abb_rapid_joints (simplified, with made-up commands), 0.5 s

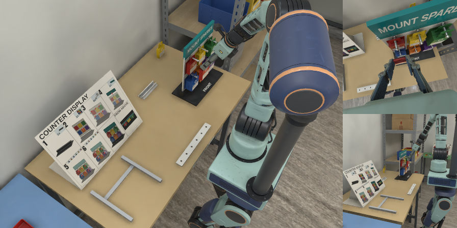R joints 85 7 31 130 39 32 -85, 355 -284 1071, 48 -1 -88, -1 -100 0, 39. Torso joints 416. Base. Camera -75 672 2018, 34 -52 -79, -84 -55 0
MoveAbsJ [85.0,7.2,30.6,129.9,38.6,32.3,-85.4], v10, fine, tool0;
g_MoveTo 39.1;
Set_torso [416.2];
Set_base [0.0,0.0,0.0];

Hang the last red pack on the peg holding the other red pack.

MoveAbsJ [80.2,10.2,31.0,126.4,35.2,29.5,-78.0], v80, fine, tool0;
g_MoveTo 31.5;
Set_base [0.0,0.1,0.0];
